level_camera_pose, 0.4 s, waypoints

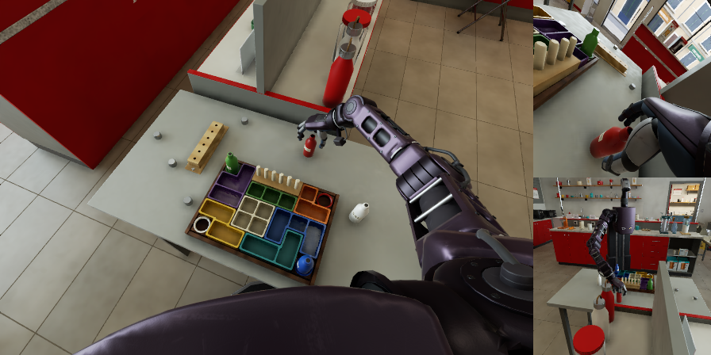R 141 629 479, 0 100 0, -85 0 53, 56, tips 12 5 105, 20 74 106, 5 73 105, -8 34 55, -18 33 50. Base. Camera 700, 0 88 48, 100 0 0
R535657370500600500415500553056t500500500i500500500m500500500r500500500l500500500 B500500500

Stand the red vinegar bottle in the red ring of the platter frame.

R535659370500600500415500553050t500505500i500496500m500495500l501499500
